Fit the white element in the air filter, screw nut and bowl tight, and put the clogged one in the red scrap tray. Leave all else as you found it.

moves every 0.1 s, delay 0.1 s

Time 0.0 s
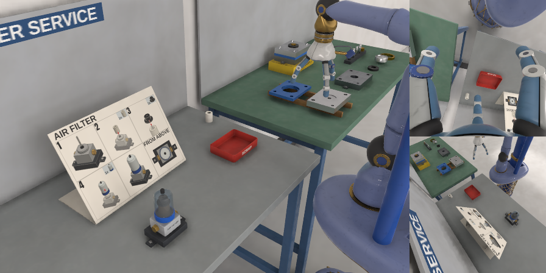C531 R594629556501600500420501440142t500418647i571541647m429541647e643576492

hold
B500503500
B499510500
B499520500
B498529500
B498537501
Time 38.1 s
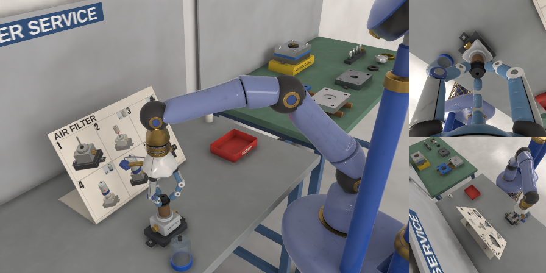C531 R467668455500600499549501587032t500476647i521512647m479512646e547597468

R501499500500560500500
R500499500501553500500t500504500i497498500m503498500
R499500500501530500500t500506500i496498500
R500500500500510500500i496498500m504498500
Rt500506500i496498500m504498500
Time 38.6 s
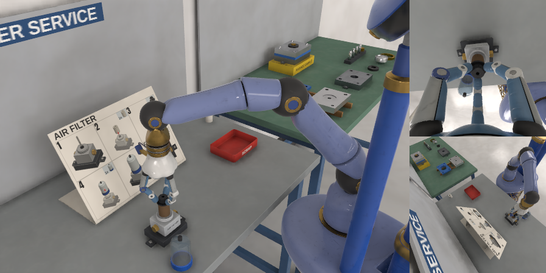C531 R467668455500600500597501524026t500481647i518510647m481511646e548597463

R500500500t500501499i496498500m504498500
R500500500i495497500m504498500
Rt500503499i498499499m501499500
Rt500510497i491495495m507495496
Rt500515494i485491491m514491492
R500500500500493500500t500518491i481489488m519489488
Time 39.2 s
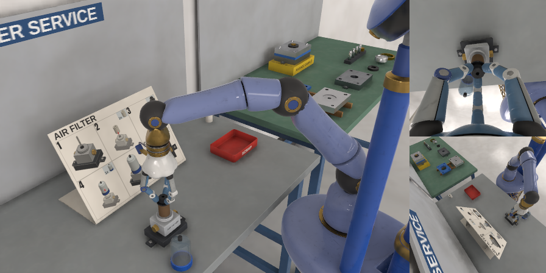C531 R467668455499600500597501524020t500483647i515509647m484509646e548597463

R500500500500472500500t500516492i482489489m517490489
R500500500500451500500t500514493i485491491m516491491
R501499500500441500500t500513494m515491492
R501499500500440500500t500515493i483490490m517490490
R501499500500440500500t500516492i482489489m518489489
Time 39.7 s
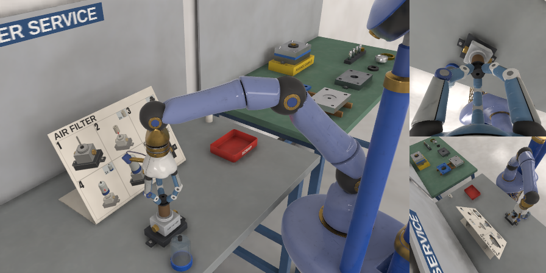C531 R467668455500600500559501581018t500483647i514508646m485509646e548597466

R501499500500441500500
R501499500500441500500i482490489
R500499501500440500500
R500499501500440500500
R500499501500440500500
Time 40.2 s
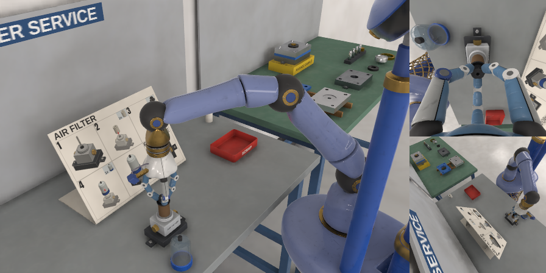C531 R467668455500600500457500590018t500484647i514508646m484509646e547598470

R500500501500441500500e497503514
R500500501500440500500
R500499501500440500500
R500499501500440500500
R499499502500440500500
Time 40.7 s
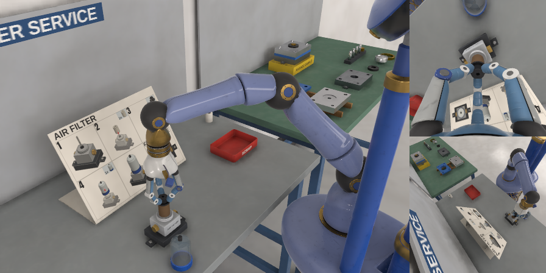C531 R468668455500600500400500505018t500484647i514508646m485509646e546599476

R499499501500440500500
R499499501500441500500
R499499501500440500500
R499499501500440500500
R499499501500440500500
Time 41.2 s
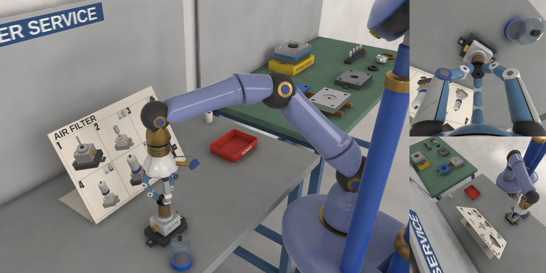C531 R468668456500600501449501414018t500484647i515508646m485509646e545601481

R499499500500441500500e495509511
R499500500500441500500
R499499500500441500500
R499499499500440500500
R499499499500440500500
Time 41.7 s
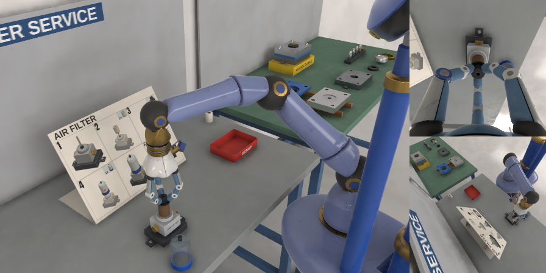C531 R468668456500600501551501414018t500484646i515508646m485509646e543605487

R500499499500440500500
R500499500500440500500e496509510
R501499500500440500500
R501499499500441500500
R501499499500448500500t500510496i488494494m513493494
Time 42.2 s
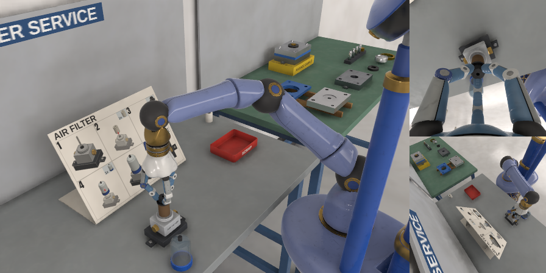C531 R467668456499600500600501505018t500484646i514508646m484509646e540609491

R501499499500469500500t500502499i497499499m503498499
R501499500500488500500t500499500i500501500m499500500
Rt500499500i501501500m499501500
Rt500499499i501501499m499501499
Rt500498499i502501499m498502499
Rt500495499i504503500m496503500
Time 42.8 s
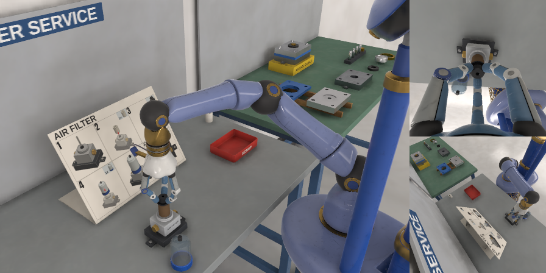C531 R467667455499600500590501543023t500481647i516509646m483510646e539611493

Rt500494500
R500500500500509500500t500497500m498501501
R500500500500531500500e501498498
R500500499500550500500i501500500
R500500500500558500500
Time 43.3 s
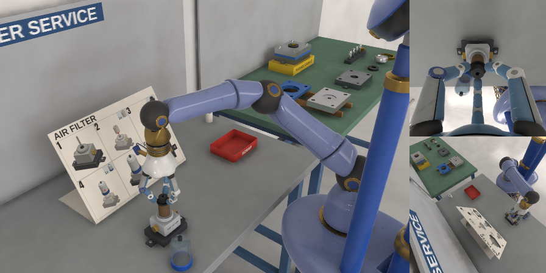C531 R467668455499600500597501525032t500476646i520512646m479512647e540611492

R501499500500559500500
R500499500500559500500
R500500500500559500500
R500500500500559500500
R500499500500559500500e504494493
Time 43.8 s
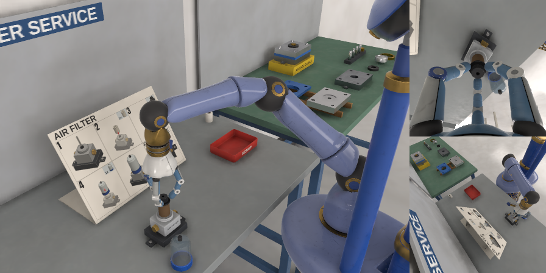C531 R467668456500600501569501428032t500476646i520512646m479512647e542606488

R500499501500559500500
R500500501500559500500
R501500500500559500500
R500499500500558500500
R500499500500559500500
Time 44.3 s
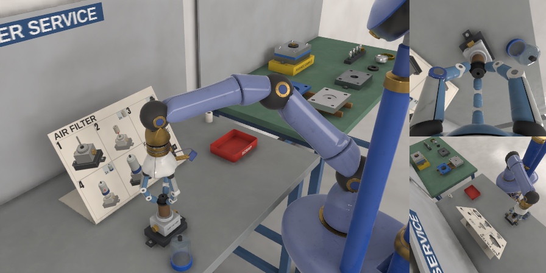C531 R468668456500600501470501405032t500476646i520512646m479512647e544602483

R500500500500559500500
R501500500500559500500
R500500500500559500500
R500499500500559500500e502497493
R500500500500559500500
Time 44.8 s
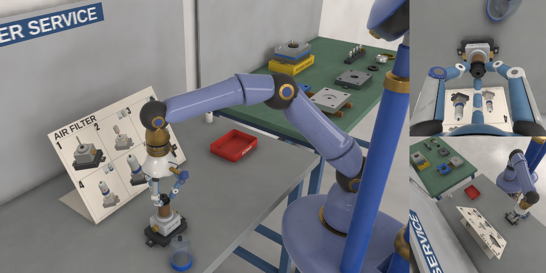C531 R468668455501600500402501480032t500476646i520512646m479512647e546600477

R500500500500558500500
R500499500500559501500
R500499500500559501500
R501500500500559500500
R501500500500558500500
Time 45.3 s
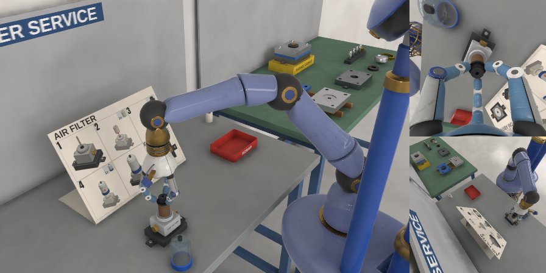C531 R467667455500600499436500577032t500476646i520512646m479512647e547598473

R500499500500559500500
R500499500500559500500
R500500500500559500500
R500500500500559500500
R501500500500559500500
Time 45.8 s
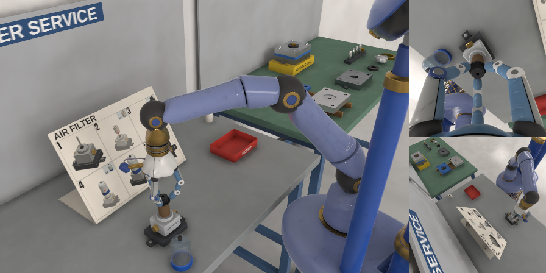C531 R467668455500600499536501593032t500476646i520512646m479512647e548597467

R500500500500559500500
R500500500501550500500t500504500i497498500m504498500
R500499500501527500500i496498500m505497500
R500500500500508500500t500504500
R500500501500501500500t500504500i496498500m505497500
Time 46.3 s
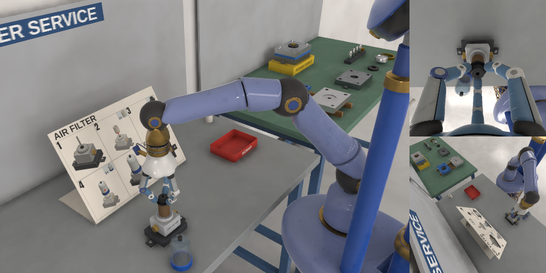C531 R467668455499600500595501532027t500479646i519511646m482511647e548597463

Rt500504500i496498500m505497500
Rt500504500i496498500m501500499
Rt500502499i497498499m505498498
Rt500507496i490494494m512493493
Rt500510495i487492492m516491492
R500500500500491500500e500500506
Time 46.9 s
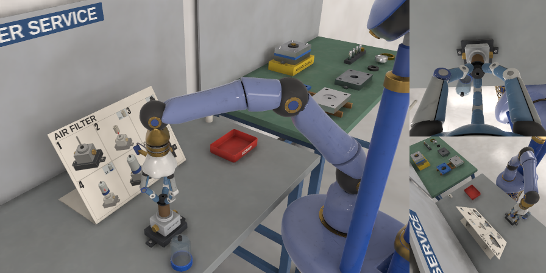C531 R467668456500600500595500531019t500483646i515508646m484509647e548597463

R500499500500470500500i488494494
R500499500500451500500
R500499500500442500500t500510495i487493493m516492491
R500499500500440500500t500511495i485492492m518491490
R501499500500440500500t500513494i484491491m519490489
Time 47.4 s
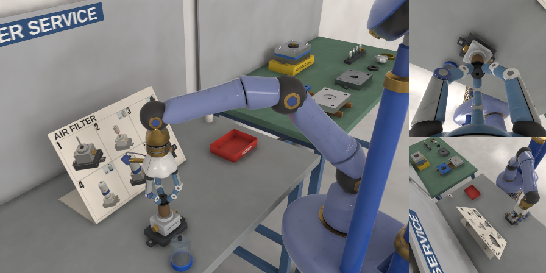C531 R467668455500600500553500585019t500483646i515508646m484508647e548597467

R501499500499441500500t500514493i483491490m520489488
R501499500499441500500
R501499500500440500500
R501499500500441500500
R501499501500442500500
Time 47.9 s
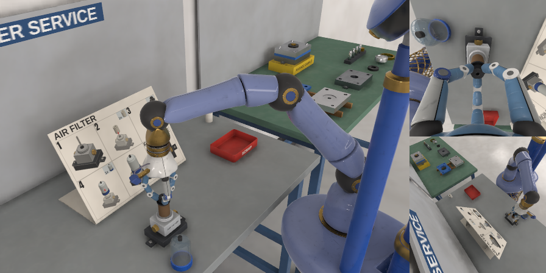C531 R467668455500600500450500587018t500483646i515508646m485508647e547598471

R500500501500441500500
R500500501500441500500
R500500501500441500500
R500499501500441500500e497505513
R500499501500441500500
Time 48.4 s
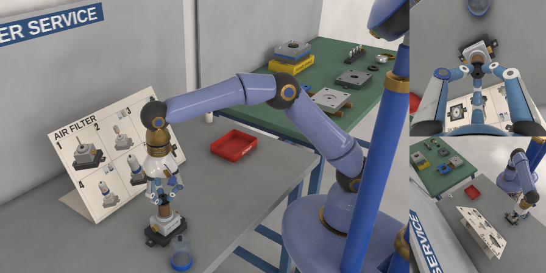C531 R468668455500600500400500498018t500483646i515508646m485508646e546599476

R500499501500441500500
R500499501500441500500
R500499501500441500500
R500499501500441500500
R499499500501441500500
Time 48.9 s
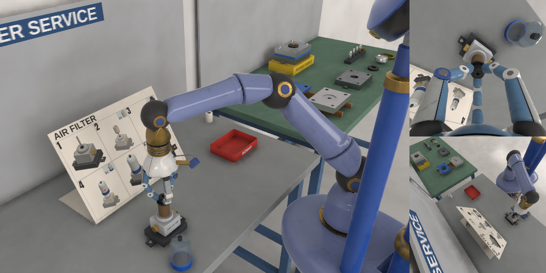C531 R468668455500600500453500412018t500483646i515508646m485508646e545601482

R499500501501441500500
R500500500500441500500e495509512
R500499500500441500500
R500499500500441500500
R500499500500441500500
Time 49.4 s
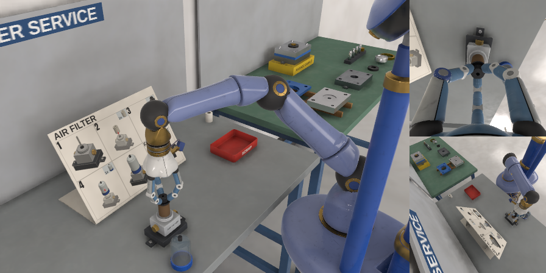C531 R468667456499600501554501416018t500483646i515508646m485508646e543605487

R500499500500440500500
R500499500500441500500
R500498500500441500500
R500497500500441500500e494510508
R500497500500449500500
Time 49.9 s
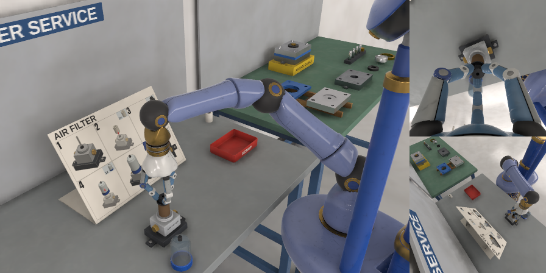C531 R467667456499600500600501497018t500483646i514508646m484508647e540609491

R500497500500471500500t500513494i482492490
R501497499
R501496500t500512494i483494491m518490490
R501496500t500508496i487496494m514493493
R500496500
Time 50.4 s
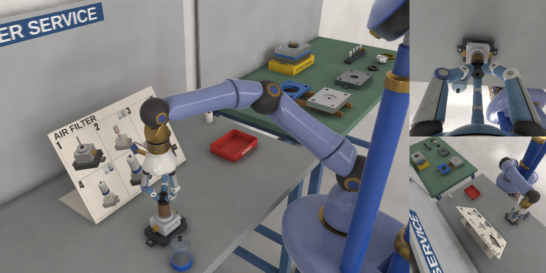C531 R467666456499600500590501543018t500483646i514508646m484508647e539611493

R500496500m515492492
Ri488495494
hold
hold
R506495504
R514492510500501500500
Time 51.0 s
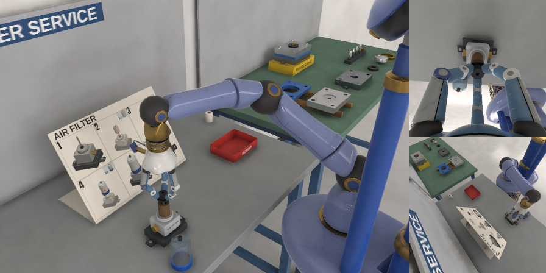C531 R467664456499600500591501542019t500483646i514509646m484508647e539611492

R528502520500508500500e525486527
R538517528500516500500t500509496i487495493m517492491
R543531532500525500500t499511495i485494492m518491490
R541540531499530499500t499512494i483493490m520490488
R534546526499528499500t499513494i483492490m521489488
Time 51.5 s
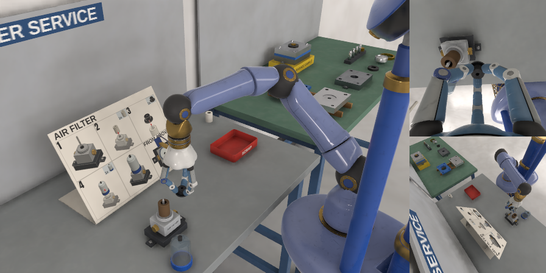C531 R482670466498600500597502522018t500483646i514509646m484508647e554603505

R527546520500522499500
R519541513500512499500
R512535508
R506526505
R503516501t500510496i487494494m516492492
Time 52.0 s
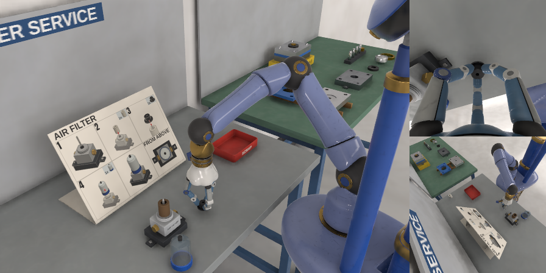C531 R495692476499600500600501491018t500484646i514508645m484508647e562602512

R501507500t500503499i495498498m506497498
Rt500499500i501500500m499500500
Rt500499500i501501500m499501500
Rt500498499i501501499m499501499
Rt500498499i501501499m498501499
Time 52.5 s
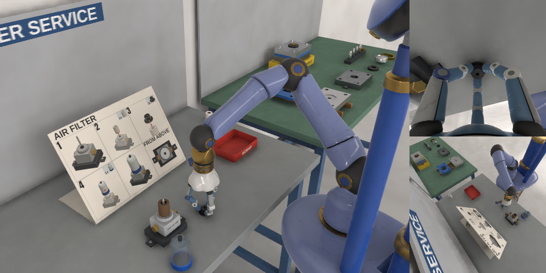C531 R495696476500600500600500491022t500482646i516509646m482510647e561603513

Rt500494500i505503500m495503500
Rm495503500
Rt500496501m497502500
R499493499i503501501
R498478499
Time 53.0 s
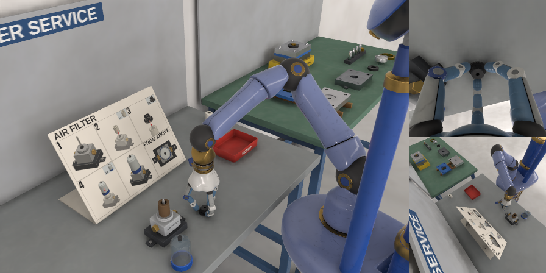C531 R495696476500600500600500491033t500476646i521512646m478512647e561603513

R494462495t500494500i505503500m496503500
R486448489500501500500t500494500i505503500m495503500e500492489
R476444482500503500500
R468446476500504500500
R464455472500504500500
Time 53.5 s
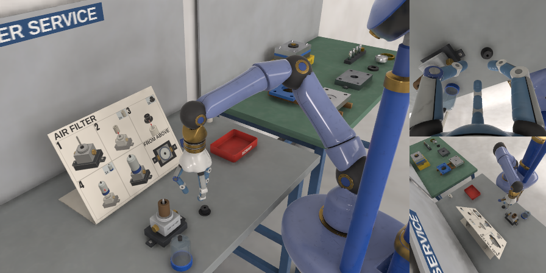C531 R488673471499600500599501488045t500470646i526515646m474515647e561599508

R461467470500505500500
R462484472500505500500
R466503475501505500500
R476519483501504500500
R487530491500504501500
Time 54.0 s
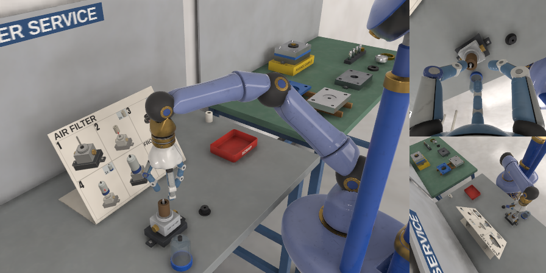C531 R470664457500600500598500480046t500469646i526515646m473515647e544606493

R495531497t500504500i496498500m504498500
R498524499
R499514500t500504500i496498500m504498500
Rt500504500i496497500m504498500
Rt500504500i496498500m504498500
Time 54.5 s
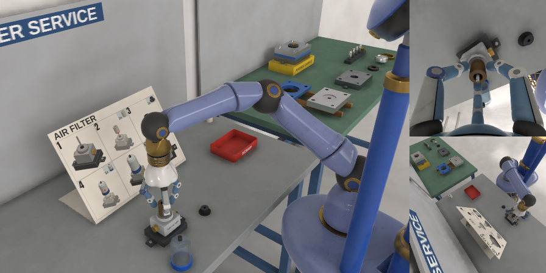C531 R467676456499600500597500477037t500474646i523513646m477513647e540610492

Rt500504500i496498500m504497500
Rt500504500i496498500m504497500
Rt500504500i496497500m502499500
Rt500502499i497498498m504498498
Rt500507497i491494495m511494495
Rt500508496i488493494m513493494
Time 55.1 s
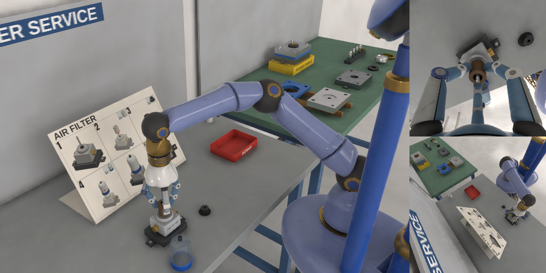C531 R467676456499600500597501477029t500478647i519511647m480512647e540610492

R500495500i489494495m511493495
R500485499
R500473500500506500500i489495495
R501462502500517500500t500508497
R505460510500531500500e509487494
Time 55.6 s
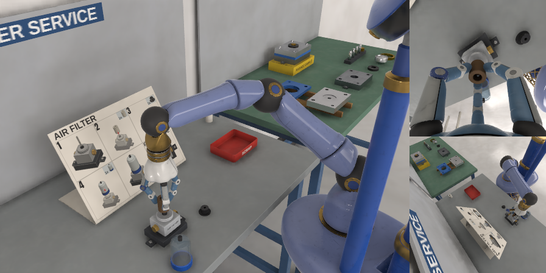C531 R467670456499600500597501474027t500479646i518510646m481511646e541609491

R512466523500544500500t500509496i488494494m512493494e518482504
R520476538500552499500t500511495i486493493m514492493
R526486550500554499500t500512495i485492492m515491492
R528495556500554499500
R529502560500555499500
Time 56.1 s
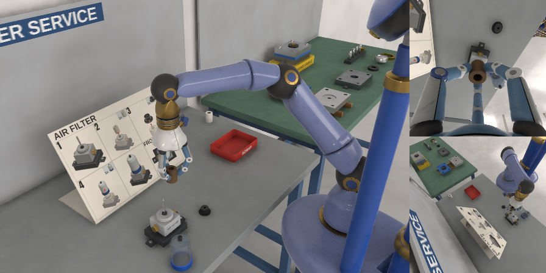C531 R475655470499600501551501414026t500479646i518510646m482511646e553598494

R529507560500555499500
R530509560500555499500
R530510559500555500500
R531512559500555500500
R531514558500555499500
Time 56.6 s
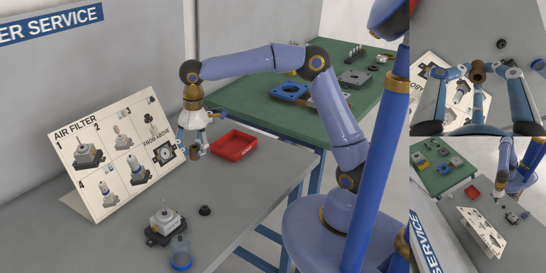C531 R490658501499600500455500411026t500479646i518510646m482511646e572588498

R530515558500555499500
R529516557500554499500
R529516556500554499500e510501510
R530517555501555500500e508503512
R531519555501555500500e506503512
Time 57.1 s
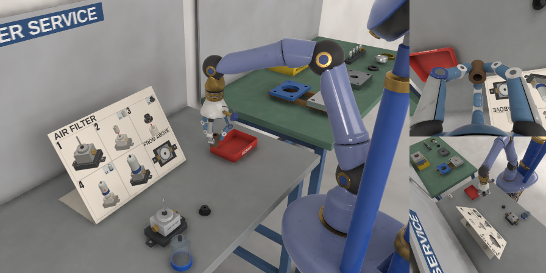C531 R506666530500600499401500489026t500479646i518510646m482511646e580586500

R530520552501555500500
R527520550500555500500
R522520544500550500500
R518518536501541499500i485493493m515490492
R513514524501528499500
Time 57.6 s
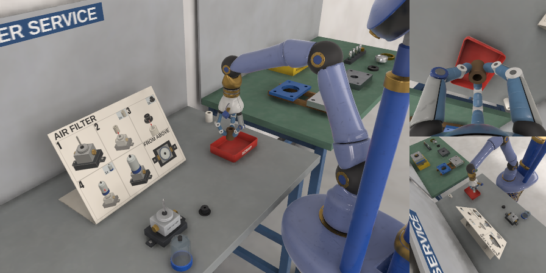C531 R521677557500600499436501576026t500479646i518510646m482511646e581589508

R507509514501514500500
R503505508
R502503504
R501502502
hold
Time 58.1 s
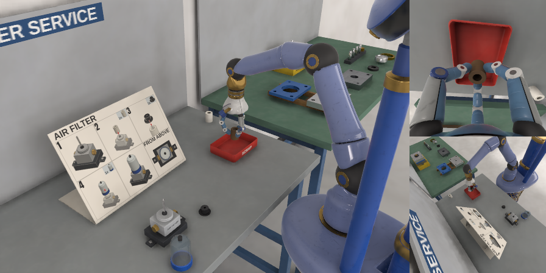C531 R525682564500600499457501590026t500479646i518510646m481511646e580592511

hold
R500509500
R500518500
R500522500
R500520500
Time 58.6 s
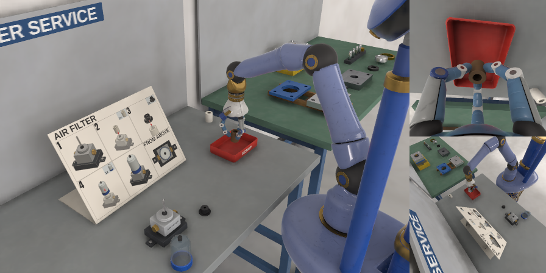C531 R525686565500600500457501590026t500479646i518510646m481511646e579593512

R500515500
R500510500t500509496i489495495m511492494
Rt500503499i496498499m504497499
R500501501500499500500t500499500i501500500m499500500
Rt500499500i501500500m499501500
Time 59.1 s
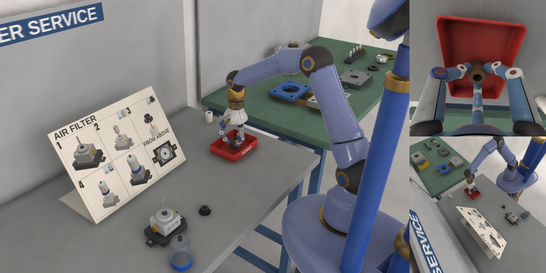C531 R525692565500600500457500590027t500479646i518511646m481511646e578594514

Rt500498500i501501500m499501500
Rt500498500i502501500m498501500
Rt500494500i505504500m495503500
Rt500493500i506504500m494504500
hold
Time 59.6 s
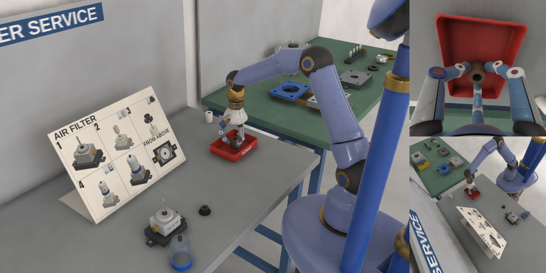C531 R525693565500600499456501590034t500475646i521512646m478512647e578595514

Ri503502500
R500491500i502501500
R500478499t500499500i502501500m499501500
R500468502501507501500t500497500i503502500m497502500
R498464507503519503500
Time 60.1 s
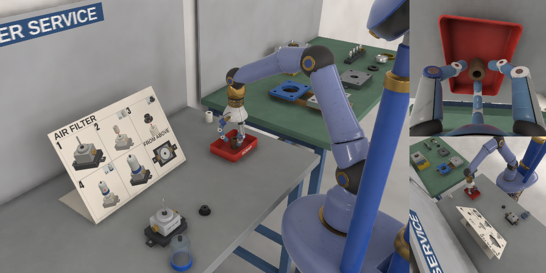C531 R525689565500600500456501590046t500469646i526515646m473516647e578593513

R493468520505533505500m498501500
R486477534506544508500
R480487547506550511500
R478494554505552513500
R478500555504552515500
